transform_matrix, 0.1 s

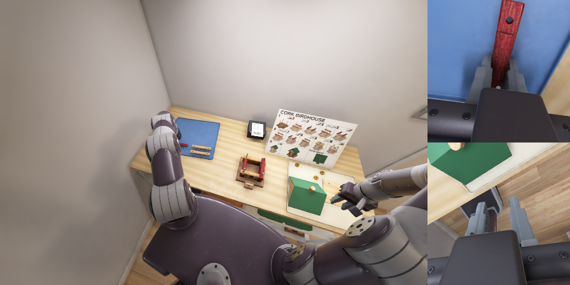R 379 -360 237, 0 0 -100, -20 -98 0, 30. L 439 533 18, 0 0 -100, -96 -27 0, 21. Base. Head 26 55. Camera 8 33 894, 52 26 -82, 44 -90 0
right matrix: 0.980 -0.197 -0.001 0.379 -0.197 -0.980 0.000 -0.360 -0.001 0.000 -1.000 0.237; gripper: 0.030
left matrix: 0.265 -0.964 0.001 0.439 -0.964 -0.265 -0.003 0.533 0.003 -0.001 -1.000 0.018; gripper: 0.021
base: 0.000 0.000 0.000
head: 0.458 0.954

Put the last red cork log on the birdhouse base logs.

right matrix: 0.980 -0.197 -0.001 0.379 -0.197 -0.980 0.000 -0.360 -0.001 0.001 -1.000 0.237
left matrix: 0.265 -0.964 0.002 0.439 -0.964 -0.265 -0.002 0.533 0.003 -0.001 -1.000 0.020; gripper: 0.017
